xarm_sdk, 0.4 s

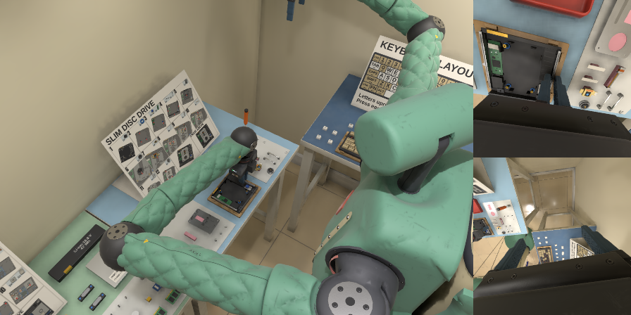R 543 -718 1225, 0 0 -100, 0 -100 0, 110. L 511 -224 828, -1 0 -100, -12 -99 0, 8. Camera 174 535 1978, 27 -57 -78, -90 -44 0
right.set_servo_cartesian([543.2, -718.1, 1225.4, -179.9, 0.1, 0.0])
right.set_gripper_position(850)
left.set_servo_cartesian([510.7, -224.4, 828.3, 179.9, 0.4, -6.9])
left.set_gripper_position(62)

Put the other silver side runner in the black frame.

right.set_servo_cartesian([543.0, -718.1, 1225.5, -179.9, 0.1, 0.0])
left.set_servo_cartesian([510.8, -225.7, 833.0, 180.2, 0.0, -6.9])
left.set_gripper_position(86)
